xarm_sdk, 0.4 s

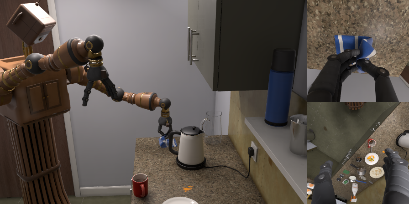R 681 2 556, 0 0 -100, 0 100 0, 126, tips 0 -75 145, 23 74 147, 0 74 147, -23 74 147. L 482 643 63, 0 -1 -100, -67 -75 1, 0, tips 0 7 142, 23 -4 144, 0 -11 147, -23 -4 144. Camera 1717 -712 986, -66 67 -35, 72 70 -3
right.set_servo_cartesian([681.1, 2.5, 555.9, -180.0, 0.0, -180.0])
right.set_gripper_position(850)
right.move_thumb(0.0, -75.3, 145.1)
right.move_index(23.0, 73.6, 146.7)
right.move_middle(0.0, 73.6, 146.7)
right.move_ring(-23.0, 73.6, 146.7)
left.set_servo_cartesian([481.7, 643.2, 62.9, 179.5, -0.2, -41.7])
left.set_gripper_position(0)
left.move_thumb(0.0, 6.6, 142.5)
left.move_index(23.0, -4.3, 144.1)
left.move_middle(0.0, -10.6, 146.7)
left.move_ring(-23.0, -4.1, 144.0)

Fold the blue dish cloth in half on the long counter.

right.set_servo_cartesian([680.7, 2.1, 556.0, -180.0, 0.0, -180.0])
left.set_servo_cartesian([496.8, 661.0, 32.9, 179.9, 0.0, -41.8])
left.set_gripper_position(1)
left.move_thumb(0.0, 2.5, 140.3)
left.move_index(23.0, -4.7, 144.5)
left.move_middle(0.0, -4.1, 144.3)
left.move_ring(-23.0, -4.2, 144.0)
